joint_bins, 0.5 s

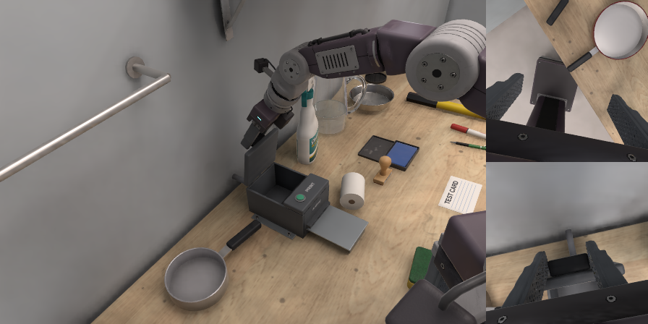R joints 48 63 48 3 36 -5, 503 -672 208, 38 -38 -84, -71 -71 0, 50. L joints -31 25 61 0 94 31, 406 -19 420, 0 0 -100, 0 -100 0, 110. Torso joints 823. Camera 547 62 740, -1 -77 -64, -99 10 -11

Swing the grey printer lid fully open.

128 132 117 128 132 129 108 128 127 129 128 127 128 255 128
